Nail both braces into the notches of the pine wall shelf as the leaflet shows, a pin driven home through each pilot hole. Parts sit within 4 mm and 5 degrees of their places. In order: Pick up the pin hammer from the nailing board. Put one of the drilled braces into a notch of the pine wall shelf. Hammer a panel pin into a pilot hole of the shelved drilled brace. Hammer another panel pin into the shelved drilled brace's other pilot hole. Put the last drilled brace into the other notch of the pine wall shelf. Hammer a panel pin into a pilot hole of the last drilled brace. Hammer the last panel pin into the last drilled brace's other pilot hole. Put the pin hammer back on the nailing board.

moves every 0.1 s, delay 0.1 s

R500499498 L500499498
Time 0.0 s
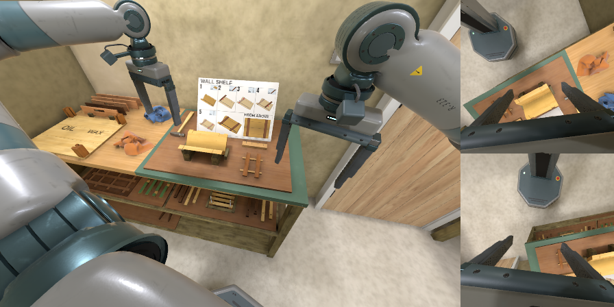C544 R546579315500600500415500553128e617548287 L443580376500600500415500553128e374515326 E532544

B500504503
B501513512
B502525525
B503538537
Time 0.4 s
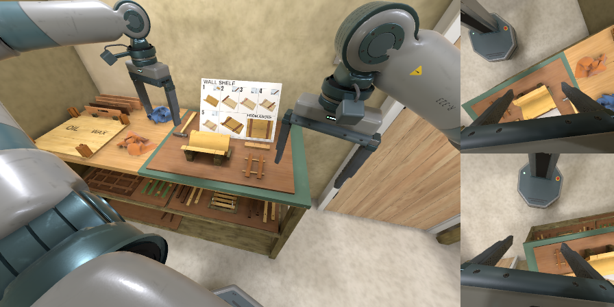C544 R546578315499600500415499553128e617548287 L442579376499600500415499553128e374516328 E532544

B503549547
L496501501 B503556554
B503559558
B503560559
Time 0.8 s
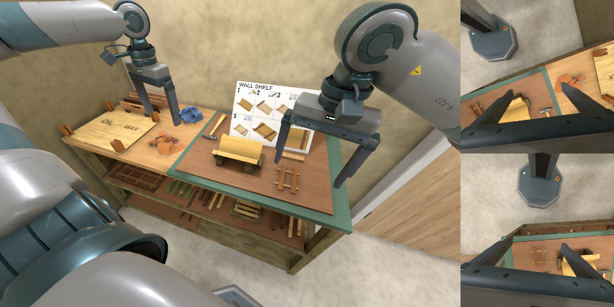C544 R546579315500600500415500553128e621548282 L443580376500600500415500553128e378516326 E532544

R502499497 B503557556
B503551551
B503543542
B502532532
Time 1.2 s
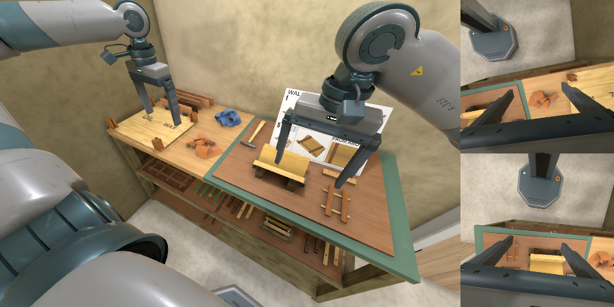C544 R547579315500600500415501553128e621548283 L443580376501600500415501553128e378515326 E532544

B501519519
hold
hold
hold
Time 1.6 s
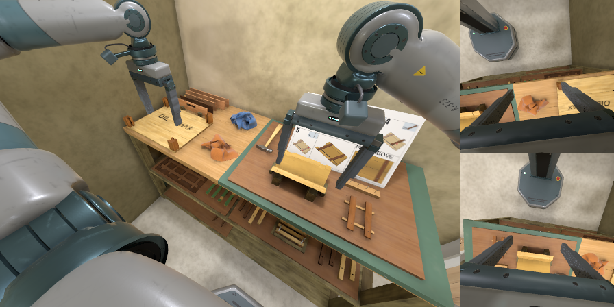C544 R547578315500600500415501553128e619548286 L444580375501600500415501553128e375515326 E532544

hold
hold
hold
hold
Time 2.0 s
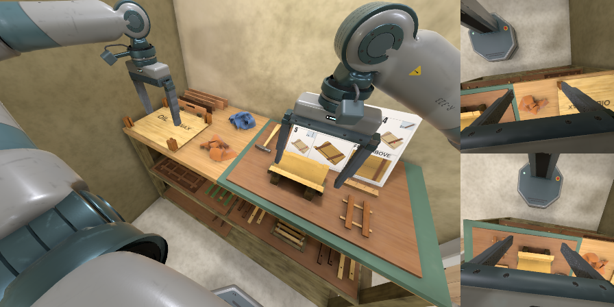C544 R546579315500600500415500553128e617548287 L443580376500600500415500553128e374515326 E532544

hold
hold
hold
hold
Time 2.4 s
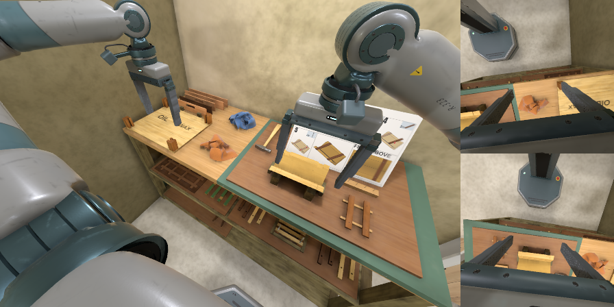C544 R546579315500600500415500553128e617548287 L443579376500600500415500553128e374515326 E532544

E499500
E486504
E459510
R501499498 E426519
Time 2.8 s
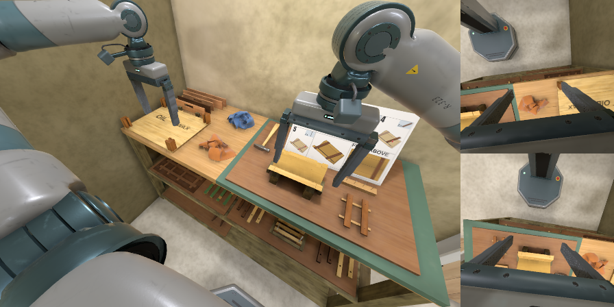C544 R544578316500600500414500551128e616548290 L439579375500600500414500551128e372515323 E531544

E400525
E393527
E408523
E439515
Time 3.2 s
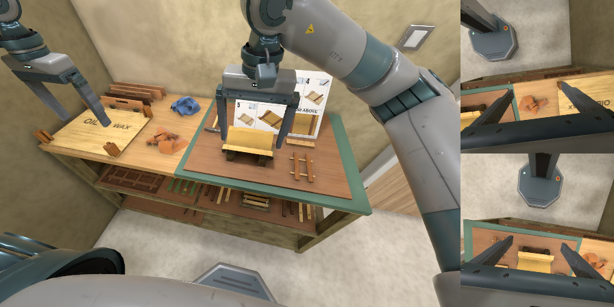C550 R509577327500600500401500515128e585546330 L390578342500600500401500516128e346513269 E509550

hold
hold
hold
hold
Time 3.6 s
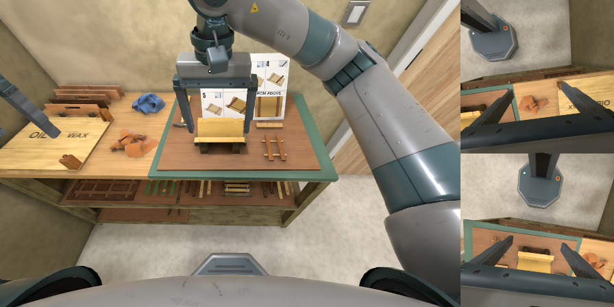C552 R494576328500600500400500500128e569545342 L374577324500600500400500500128e342513245 E500552

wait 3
L501499499
L501499501501501500500
L500500504503502499500
L500502507505504499500e498505498
L499503510507505498500e497508497
L499504512508507498500e496510496
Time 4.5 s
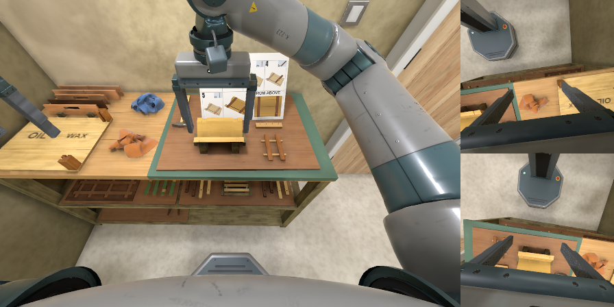C552 R494576328500600500400500500128e568545342 L373577325501600502400501502128e341514245 E500552

L498504516510508498500e495514496
L498505519512510498500e494517495
L498504523514511498500e494519495
L499504526516513498500e494522496
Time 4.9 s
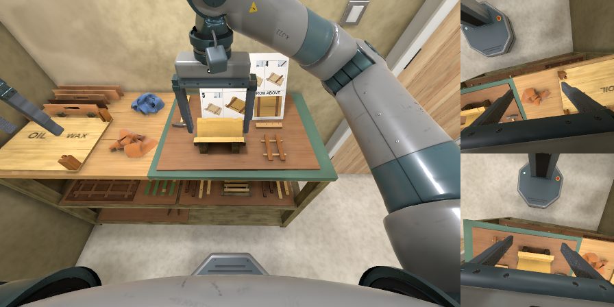C552 R494576328500600500400500500128e568545342 L372579331504599513401503511128e340518243 E500552

L500503530518514499500e493526495
L502502534520515500500e493529496
L503500537521517501500e493532498
L505498540523518502500e493534498
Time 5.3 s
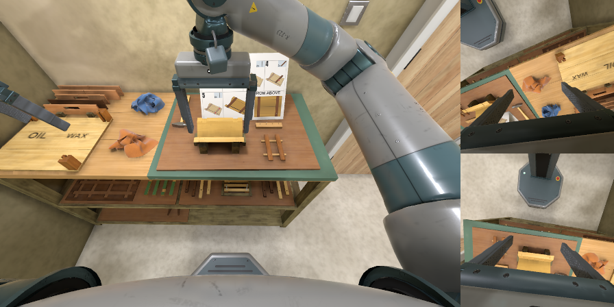C552 R494576328500600500400500500128e569545342 L372581341510595531404501528128e337527241 E500552

L507495542525520503500e494538501
L511491545528521505500e495540503
L515487547530522507500e496542507
L519482549532522509500e498543511
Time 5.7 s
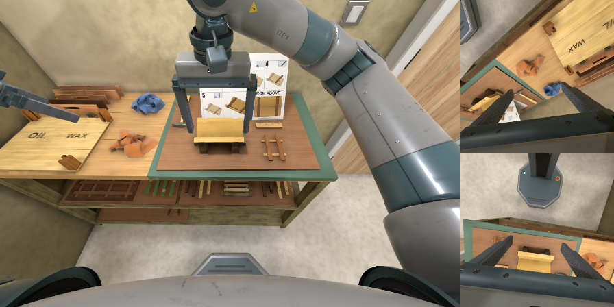C552 R494576328500600500400500500128e569545342 L374580356517583553413488548128e335538241 E500552

L524477550534522510500e499544515
L530471550536522512500e502545520
L536463550538522515500e504543525
L542454548541521517500e506541528
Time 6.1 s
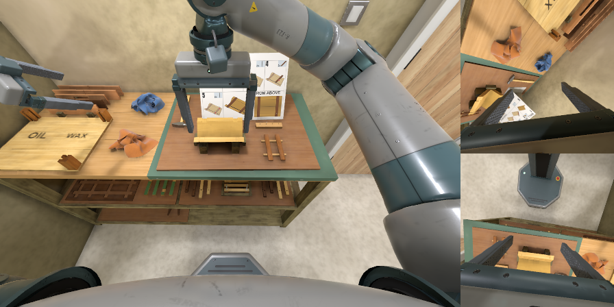C552 R494576328500600500400500500128e569545342 L381574373526561575430458558128e335553245 E500552

L542446542543518517500e507533527
L535442531541512514500e505521518
L521443517536506508500e501503505
L509447503529503502500e497486493
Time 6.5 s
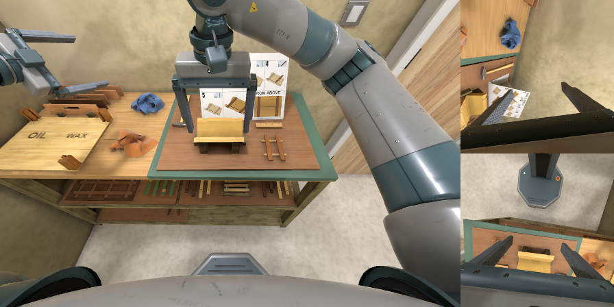C552 R494576328500600500400500500128e569545342 L394558388535527589454422542128e337564253 E500552

L502453490523503497500e495475483
L503460479519506496500e494468475
L510468471516510497500
L519476466515515502500
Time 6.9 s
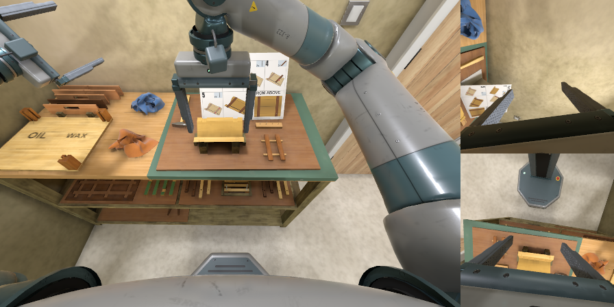C552 R494576328500600500400500500128e568545342 L395541387539500592455412518128e335557249 E500552

L527485467518518509500
L532493471523519518500
Re499501499 L537502478530518527500e501517513
L542511484536517533500e503529526
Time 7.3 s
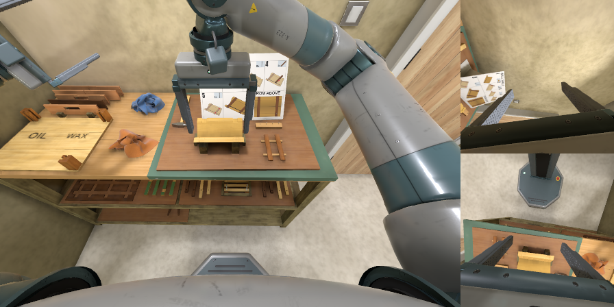C552 R494576328500600500400500500128e568545343 L403534378556485582465407507128e335550243 E500552

L546517489541515536500e506533536
L552524492543515537500e509535543
L555530492544516537500e512534547
L558536492544517537500e515530550
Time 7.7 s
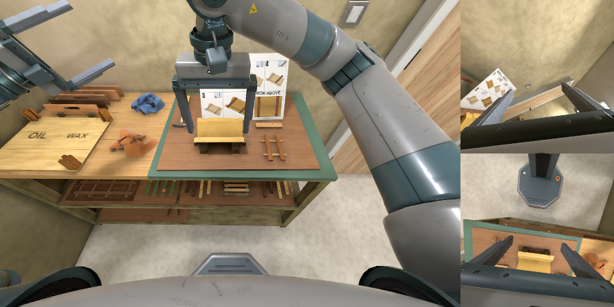C552 R494576328500600500400500500128e569545342 L417540373577480561502406466128e336559253 E500552

L557544492543518536500e517524551
L556549492542519536500e519518551
L552554493541521535500e521512552
L548557494540522535500e523508552
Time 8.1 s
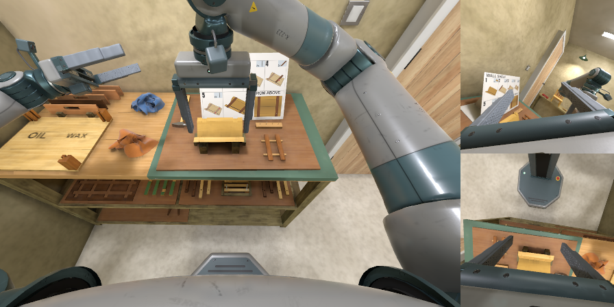C552 R494576328500600500400500500128e568545342 L436554371593492535524442422128e341568269 E500552

L542560495539523534500e525504552
L536560497537524534500e526503549
L529560499535526533500e528499549
L521558502533526533500e529494548
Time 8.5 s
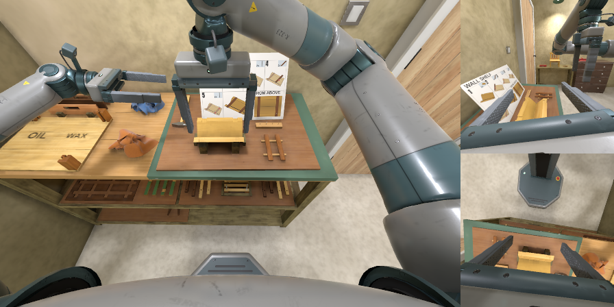C552 R494576328500600500400500500128e568545342 L451574370597520512513494401128e349570285 E500552

L514555505530527532500e529489545
L506550508528527531500e529487542
L500545511526526531500e529484540
L494540513524526530500e529484537
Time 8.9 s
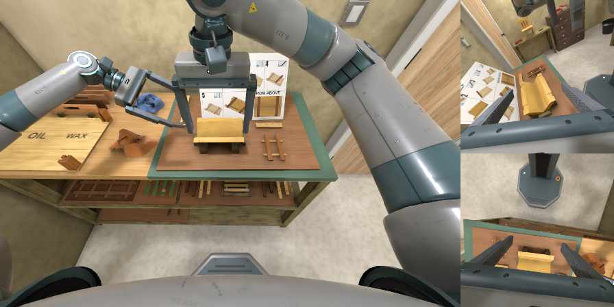C552 R494576328500600500400500500128e568545342 L457594371585553496477529407128e358568300 E500552

L489533515521525529500e528483533
L485527517518524528500e528481531
L483520518516522527500e527482528
L481514519514521526500e526483525
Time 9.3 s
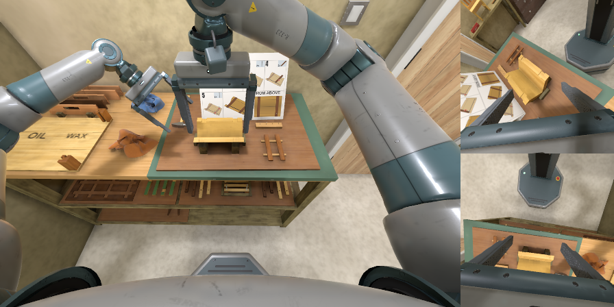C552 R493576328500600500400500500128e568545342 L453606376560579491440537429128e367562311 E500552

L480509519512519524500e525482523
L480504518511518523500e524482521
L480501517509516521500
L482497516508514519500
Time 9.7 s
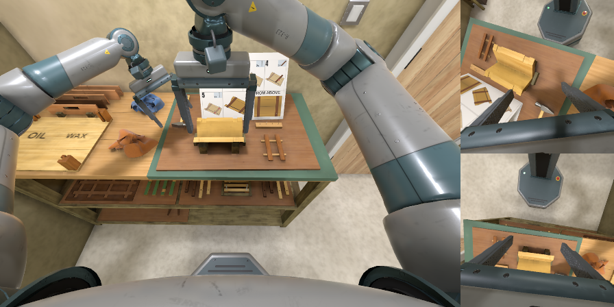C552 R493576328500600500400500500128e568545342 L446611383533594493416526451128e375556319 E500552

L483495515506512517500
L485494513505510515500
L488493511504508513500
L490493508503506511500
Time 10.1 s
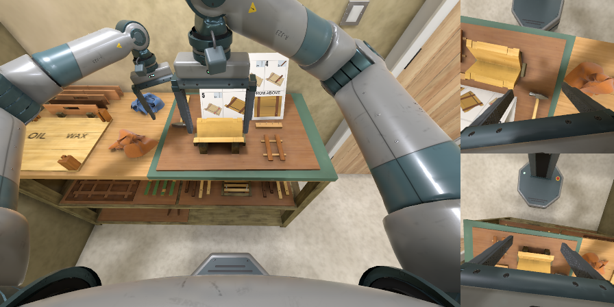C552 R493576328500600500400500500128e568545342 L440610389512599497406510467128e381551323 E500552

L492493506503505508500
L495495504502504506500
hold
hold
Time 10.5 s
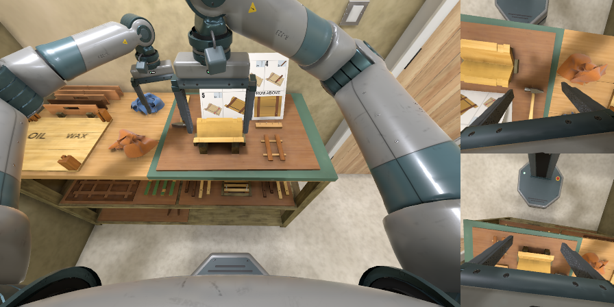C552 R493576328500600500400500500128e568545342 L437608392501600500404501474128e383548325 E500552

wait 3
L501498498
L502497498
hold
hold
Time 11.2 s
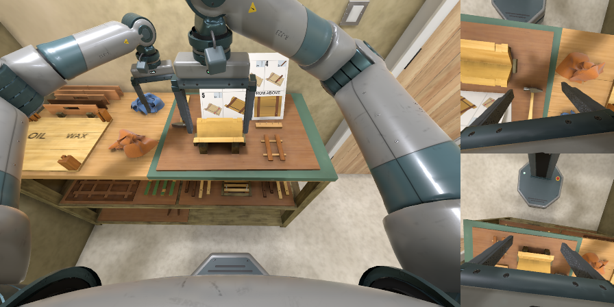C552 R493576328500600500400500500128e568545342 L436608392500600500403500474128e384548325 E500552

hold
R504502501500506500497e510494499 L502501507500500500492
R508506504500513500489e519484497 L502505519500500500472
R514512510500524500500e533472494 L503511537
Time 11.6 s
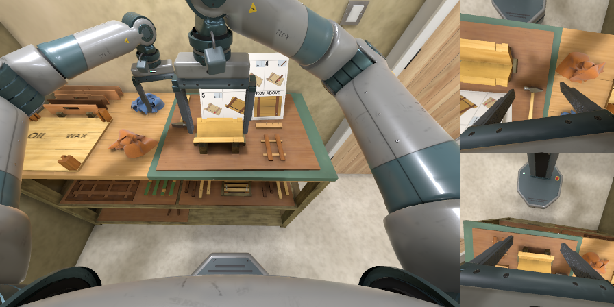C552 R494576328500600500400500503117e568545342 L437608393500600500403500474106e384547325 E500552

R518516514500531500492e539465491 L503515551500500500478
R518517515500533501500e536467490 L503516555
R516515513500530501500e529476491 L503515552
R514514510500527501492e523487493 L503513547502500501478
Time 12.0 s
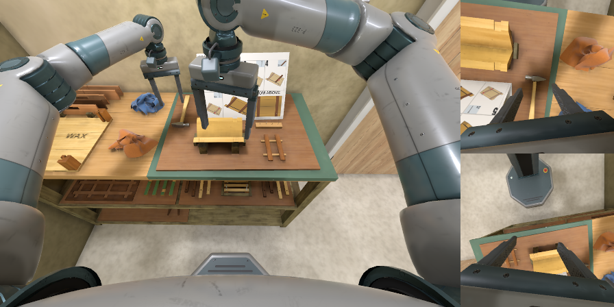C552 R499582332501600500407501537109e579534339 L437613409501600498403500474078e397549332 E500552

R511510507500521500500e516497496 L503511537
R509507505500516500500 L502508526
R506504504500511500500 L502505518
R505504503501509500500 L500504514
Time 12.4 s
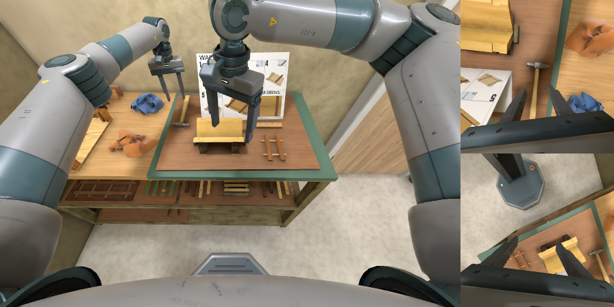C552 R502585335500600499419501558101e585530337 L438617422501600499403500474056e415550339 E500552

R504503502501508500500 L501503514
R505503502500508500500 L501503511e570500508
R505503503500508500500 L502502506e565500505
R506504503500508500500 Le543500502
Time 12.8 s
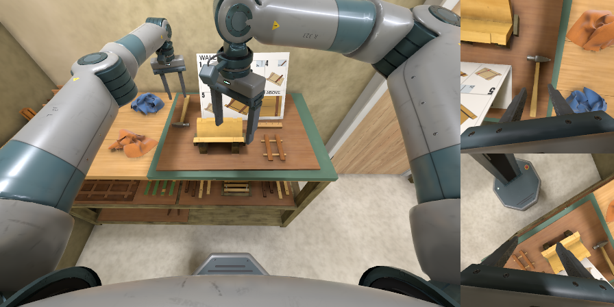C552 R504587337500600500425501566101e587531337 L438619427501600499403501474056e430551341 E500552

R505504503500508500500
R504503502500508500500
R503502501500506500500
hold
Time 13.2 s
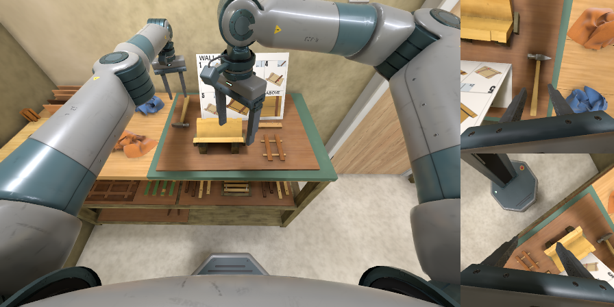C552 R505589338500600499432501573101e588532337 L438619428500600500403500474056e441550342 E500552

hold
R500499499
hold
hold
hold
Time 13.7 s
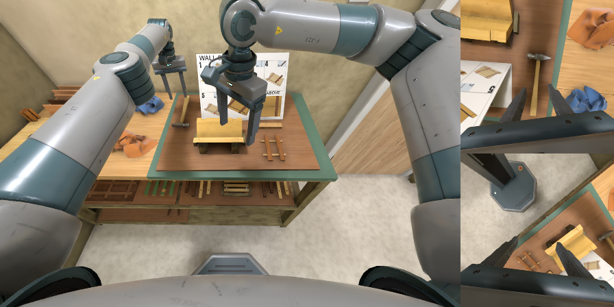C552 R506589338500600499433501574101e589532337 L438619428500600500403500474056e441550342 E500552

hold
R500499498
R500498498
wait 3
R503501500501504500460 L500499493500496500486e472504499
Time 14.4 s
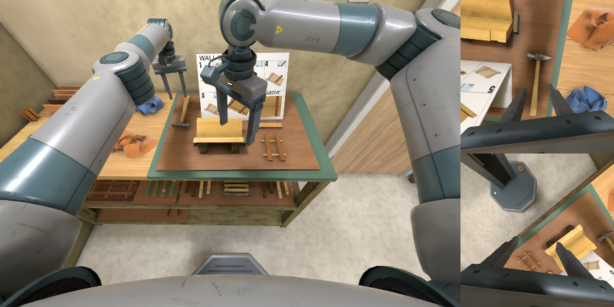C552 R505589338500600499433501574101e589532337 L438619428500600500403500474056e441550342 E500552

R505503502501508500460 L499498491500492500500
R507505504500512500460 L496498487500488500500
R509508508500519500468 L495498482500481499500
R514513512500527500500 L495498476500472499500
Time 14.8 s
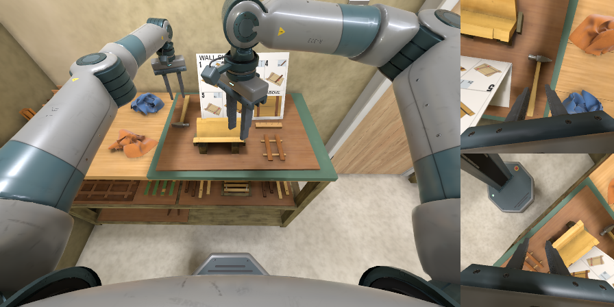C552 R507590339500600500440500580030e590532336 L438619426499600500406499465042e429551341 E500552

R519517516500534500500 L494498473500465499500
R521520517500538500500 L494497471500461499500
R523520518501540500500 L493496472500459499500
R524520518501541500500 L493496472500458499500e465498488
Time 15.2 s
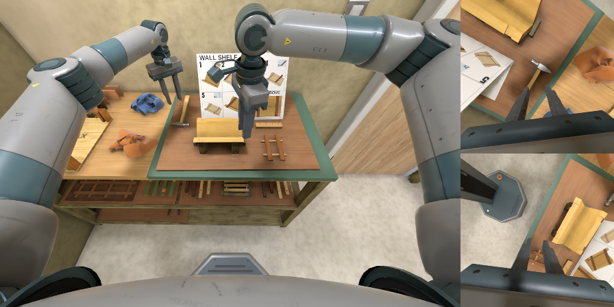C552 R513596345500600499476501597029e596535335 L436618418499600501427500431042e410552337 E500552

R524519518501541500500e514509495 L493496472500458499500e470498488
R523519517500540500500e517508494 L494496472499459499500
R523519518500540500500 L495496475499459499500
R522520518501540500500 L496499480499459500500
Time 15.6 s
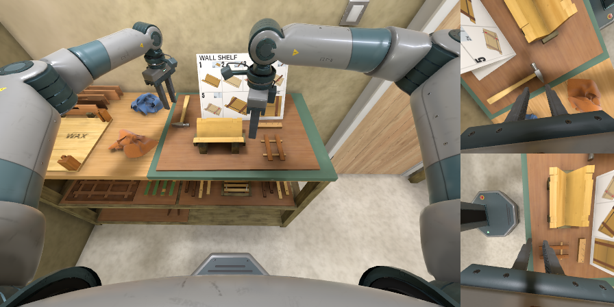C552 R521603351500600500524500597029e603538333 L433617409500600501468501405042e396551332 E500552

R523520519501541500500 L500501488499458500500
R522521518501540500500 L503503495500459500500
R523521518501540500500 L505504501500459500500
R523520517500540500500 L506505503500459500500
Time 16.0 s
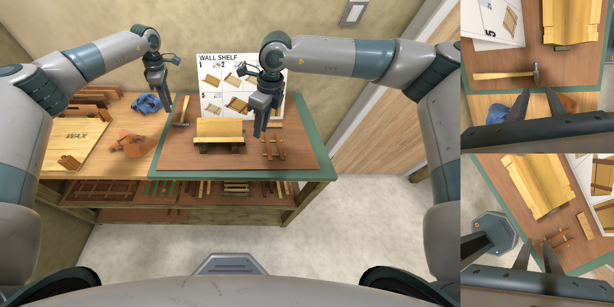C552 R528610358500600500566500575029e608541331 L433618405500600500517500401042e392551330 E500552

R523518517501541500500 L507505504500458500500
R523519517500541500500 L507505504500458500500
R521519516501538499500 L508505504500459500500
R519519515500534499500e506509497 L507505504500459500500
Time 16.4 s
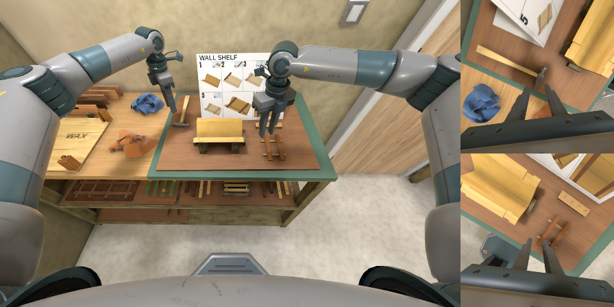C552 R536617364500600499593500536029e613546329 L435620407500600500561500421042e395553331 E500552

R516525512501527500500e504511498 L507505504501459500500
R512535509501521500500 L506504504501459500500
R508538505501513500500 L506504504501459500500
R503534502 L507505504500460500500
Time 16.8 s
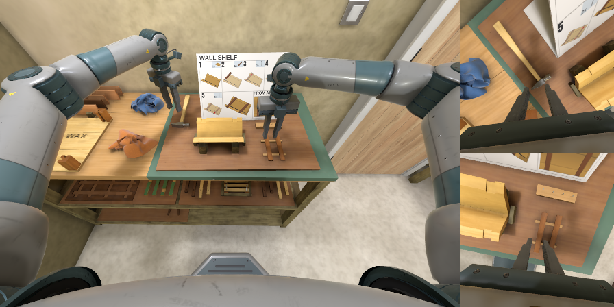C552 R541626368501600500600499505029e615549327 L437622409500600500591500459042e398554333 E500552

R501522500 L506512503500465500500
L505521502500473500500
L503527500500483500500
R500499499500500500500 L501528500500491500500
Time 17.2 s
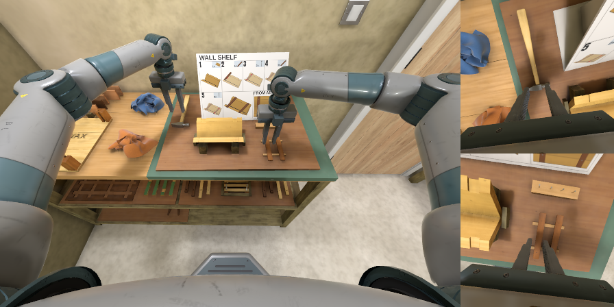C552 R542634369501600500600499501029e615555327 L439627410500600499600500497042e400556334 E500552

R500499499 L499520500
hold
L500502499
hold
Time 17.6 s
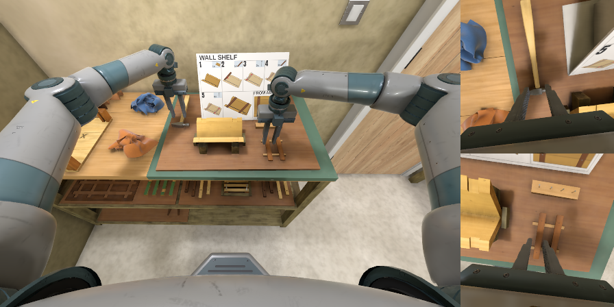C552 R542634369501600500600499501029e615555327 L439634411500600499600500503042e402561334 E500552

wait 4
L499499499
hold
hold
hold
R501506501500501500500 L500506500501500500493
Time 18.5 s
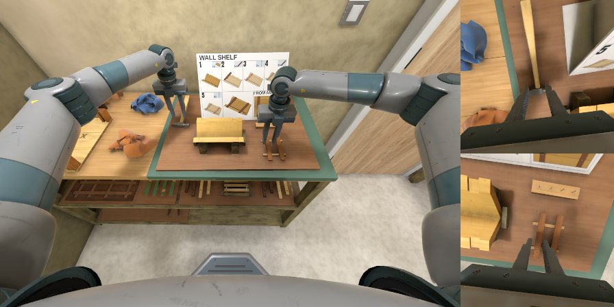C552 R542634369501600500600499501029e615555327 L439634411500600499600500502042e402561334 E500552

R503513503 L500513502501500500485
R504520504 L500521503
R504523504501501500500 L500523503500500500495
R502523502 L500524501
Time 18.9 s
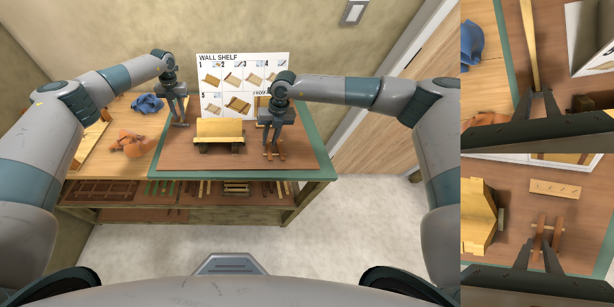C552 R543639370501600499600499500029e615557327 L439638412500600500600500502022e403562334 E500552

R501520500 L499521500
R500513499 L499515496
L499508494
L500501494
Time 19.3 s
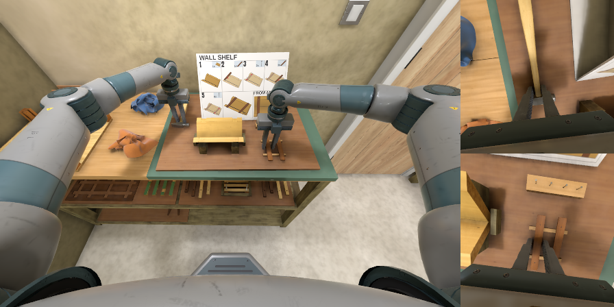C552 R543645370501600500600499500029e614561327 L439646412500600500600500502022e404567334 E500552

L500499496501499500503
hold
R500499499500500500471 L500499498500500500478
hold
